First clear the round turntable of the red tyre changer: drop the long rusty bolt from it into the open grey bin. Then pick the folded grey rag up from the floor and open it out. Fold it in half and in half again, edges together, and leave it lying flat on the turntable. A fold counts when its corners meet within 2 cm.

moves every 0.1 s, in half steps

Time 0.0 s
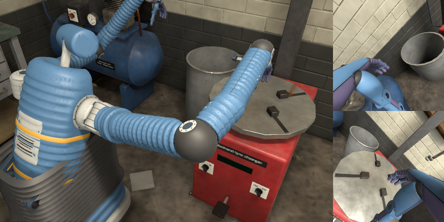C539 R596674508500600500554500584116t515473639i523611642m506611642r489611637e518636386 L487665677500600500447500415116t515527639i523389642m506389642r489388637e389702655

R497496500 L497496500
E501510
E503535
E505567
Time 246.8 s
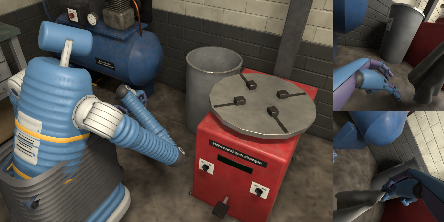C539 R460787624533594507541479589000t511538643i526541642m507548645r491536557e509790513 L419840655563547438430500429047t515490644i523428642m506428642r491469570e277794594

E376510
E358512
E351513
E356512
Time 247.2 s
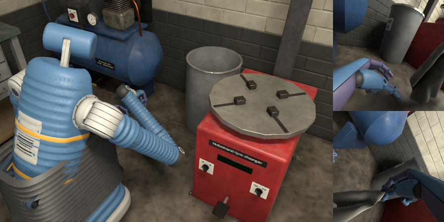C539 R460787624533594507541479589000t511538643i526541642m507548645r491536557e509790513 L419840655563547438430500429047t515490644i523428642m506428642r491469570e277794594

E373511
E400509
E435506
hold
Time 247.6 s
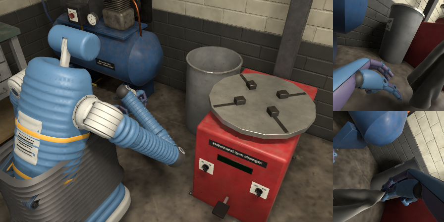C539 R460787624533594507541479589000t511538643i526541642m507548645r491536557e509790513 L419840655563547438430500429047t515490644i523428642m506428642r491469570e277794594

hold
hold
hold
hold
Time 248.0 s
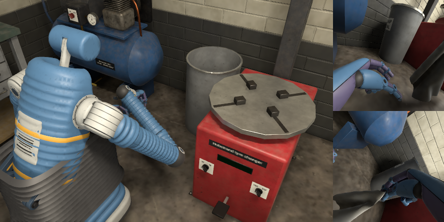C539 R460787624533594507541479589000t511538643i526541642m507548645r491536557e509790513 L419840655563547438430500429047t515490644i523428642m506428642r491469570e277794594

hold
hold
hold
hold
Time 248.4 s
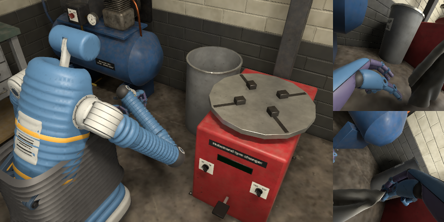C539 R460787624533594507541479589000t511538643i526541642m507548645r491536557e509790513 L419840655563547438430500429047t515490644i523428642m506428642r491469570e277794594

hold
hold
hold
hold
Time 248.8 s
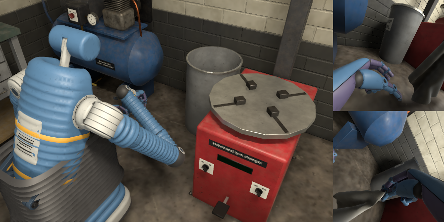C539 R460787624533594507541479589000t511538643i526541642m507548645r491536557e509790513 L419840655563547438430500429047t515490644i523428642m506428642r491469570e277794594

hold
hold
hold
hold
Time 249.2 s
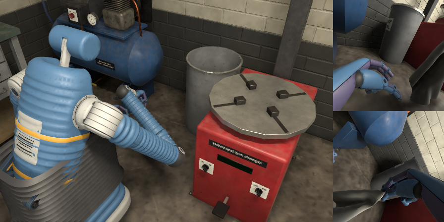C539 R460787624533594507541479589000t511538643i526541642m507548645r491536557e509790513 L419840655563547438430500429047t515490644i523428642m506428642r491469570e277794594

hold
hold
hold
hold
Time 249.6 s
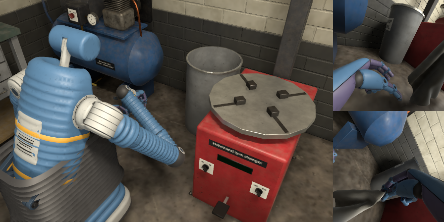C539 R460787624533594507541479589000t511538643i526541642m507548645r491536557e509790513 L419840655563547438430500429047t515490644i523428642m506428642r491469570e277794594

hold
hold
hold
hold
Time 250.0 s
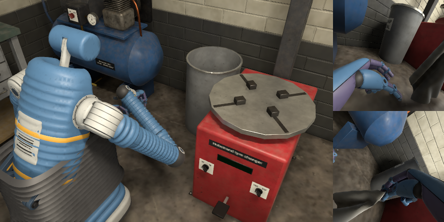C539 R460787624533594507541479589000t511538643i526541642m507548645r491536557e509790513 L419840655563547438430500429047t515490644i523428642m506428642r491469570e277794594

hold
hold
hold
hold
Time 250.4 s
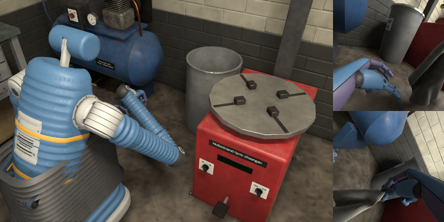C539 R460787624533594507541479589000t511538643i526541642m507548645r491536557e509790513 L419840655563547438430500429047t515490644i523428642m506428642r491469570e277794594

hold
hold
hold
hold
